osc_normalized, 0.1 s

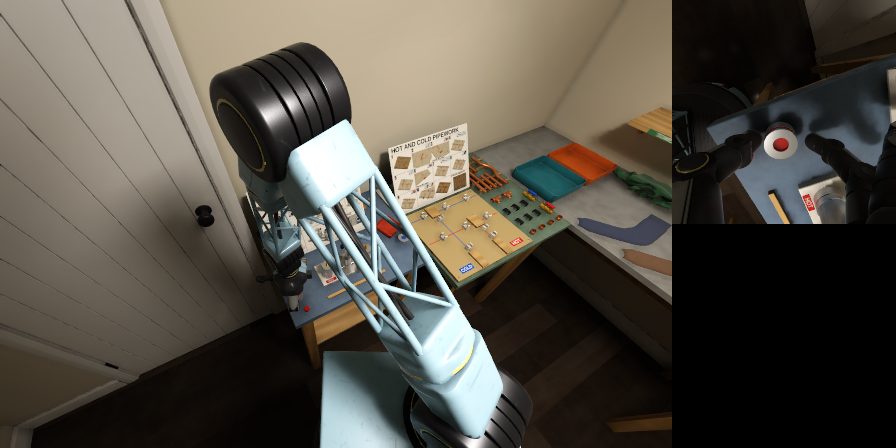R 426 349 34, 7 0 -100, 99 9 7, 52, tips 0 -39 175, 30 123 159, 0 37 178, -30 120 161. Base. Camera 17 205 906, 64 1 -77, 1 -100 0

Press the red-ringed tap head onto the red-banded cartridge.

[0.000, 0.000, 0.000, 0.000, 0.000, 0.000, 0.30, 0.000, 0.000, 0.000, 0.000, 0.000, 0.000, 0.000, 0.000, 0.000, 0.000, 0.000, 0.000, 0.000, 0.000, 0.000]
